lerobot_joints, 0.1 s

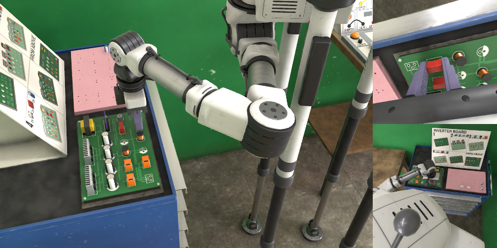R joints -99 93 81 137 -98 -95 -57, 522 165 1001, 0 0 -100, -32 95 0, 25. Torso joints 688. Base. Camera 308 914 1732, 8 -71 -70, -100 -10 -2
{"j1.pos": -98.8, "j2.pos": 92.6, "j3.pos": 80.6, "j4.pos": 136.7, "j5.pos": -98.5, "j6.pos": -94.6, "j7.pos": -57.3, "grip.pos": 23, "t1.pos": 688.3, "forward.pos": 0.0, "left.pos": 0.0, "turn_left.pos": 0.0}

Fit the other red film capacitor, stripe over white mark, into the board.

{"j1.pos": -98.8, "j2.pos": 92.4, "j3.pos": 80.9, "j4.pos": 136.8, "j5.pos": -98.2, "j6.pos": -94.5, "j7.pos": -57.3, "grip.pos": 0, "t1.pos": 688.3, "forward.pos": -0.1, "left.pos": 0.1, "turn_left.pos": 0.0}
